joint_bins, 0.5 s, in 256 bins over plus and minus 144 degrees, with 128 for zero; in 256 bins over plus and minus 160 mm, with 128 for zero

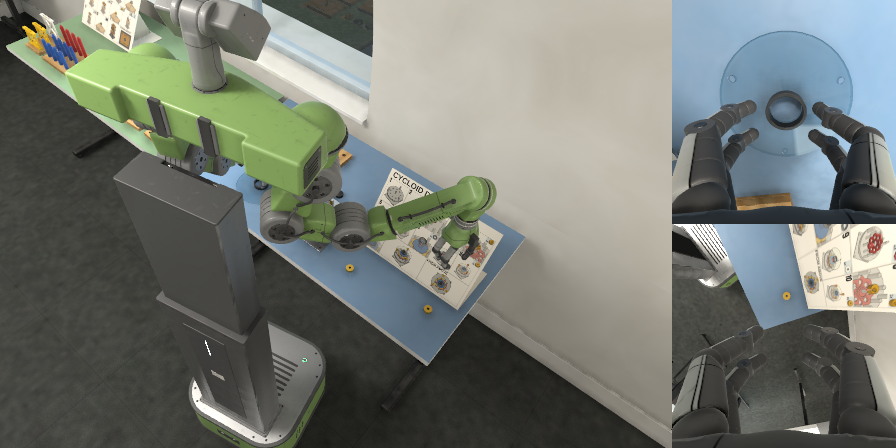R joints 58 -27 86 57 111 158 84, 281 -519 347, 0 0 -100, 86 -51 0, 43, tips 19 -30 147, 18 30 147, -18 30 147, -18 -29 146. L joints 9 9 25 42 154 90 30, 511 264 51, -1 0 -100, 41 91 -1, 62, tips 18 39 147, 18 -39 147, -18 -39 146, -18 39 146. Torso joints 844. Base. Camera -586 -561 1462, 57 26 -78, 45 -89 4

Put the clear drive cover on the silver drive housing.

128 128 128 128 128 128 128 87 128 128 128 128 128 128 128 128 128 128 128 128 128 130 126 126 129 125 129 125 128 128 128 128 128 128 128 128 128 128 128 128 128 128 128 128
